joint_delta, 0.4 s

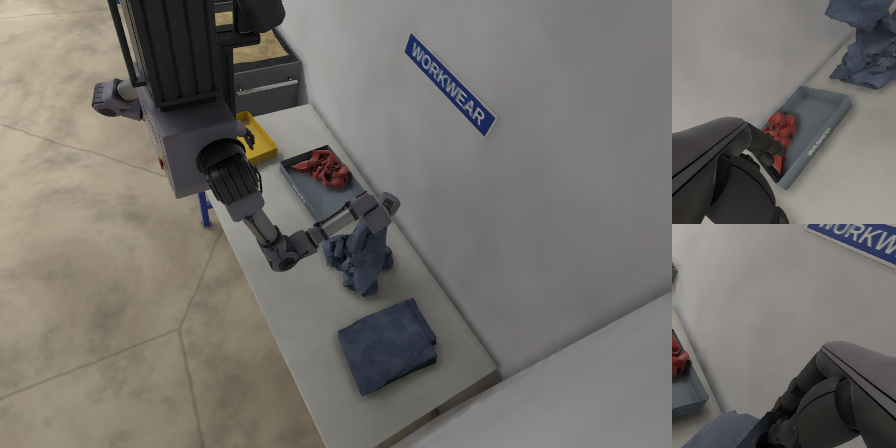R joints 14 11 101 42 -66 -32, 586 -231 1222, 28 20 -94, 77 54 34, 0, tips 14 37 125, 21 50 125, 5 51 126, -11 47 122, -28 48 109. L joints -48 34 131 16 -42 11, 250 331 1123, 0 0 -100, -97 25 0, 96, tips 15 12 123, 26 -105 124, 5 -106 125, -16 -106 122, -40 -102 103. Torso joints 789. Base. Camera -171 -864 2415, 39 44 -81, 86 -48 16

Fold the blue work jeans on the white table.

R554487429497507477501t507540479i498477489m500488494r500500500l500500500 L500501500501500500500 B470500501
